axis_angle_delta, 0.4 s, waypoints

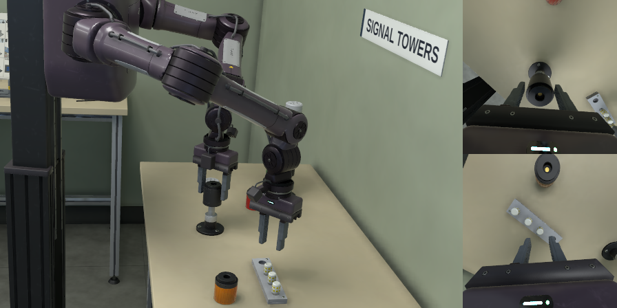R 506 -246 860, 0 0 -100, -83 56 0, 36. L 359 -14 871, 0 0 -100, 85 -52 0, 61. Base. Camera 382 -1548 1538, 1 94 -34, 100 2 8

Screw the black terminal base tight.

right position: 0.0 0.0 0.0
left position: 0.0 0.0 0.0; rotation: 0.00 0.00 1.00 37.4; gripper: 2.1
base: 0.1 0.1 0.0
